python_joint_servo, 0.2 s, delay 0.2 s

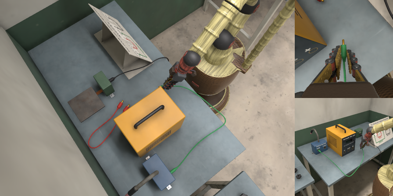R joints 3 -34 45 116 -23 33 61, 444 -79 899, 35 -23 -91, -71 -70 -10, 14. Torso joints 41. Base. Camera 883 223 2136, -23 -25 -94, -66 75 -4
arm.servo_j([0.049, -0.588, 0.791, 2.019, -0.404, 0.575, 1.071])
arm.gripper.move(0.014)
torso.move(0.041)
base.move(0.000, 0.000, 0.000)

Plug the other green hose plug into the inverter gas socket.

arm.servo_j([-0.113, -0.547, 0.760, 2.027, -0.331, 0.570, 0.846])
arm.gripper.move(0.000)
